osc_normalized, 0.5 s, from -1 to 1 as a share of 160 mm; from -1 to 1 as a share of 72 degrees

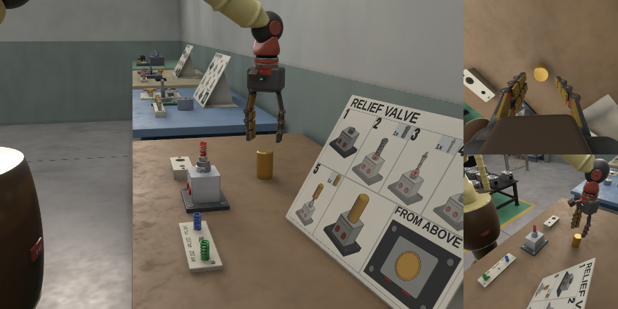R 720 311 977, 0 1 -100, 90 -44 0, 66. Camera 554 -854 1250, 6 96 -27, 100 -6 0

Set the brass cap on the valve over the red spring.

[0.007, 0.003, -0.012, 0.000, 0.000, 0.000, -0.01]
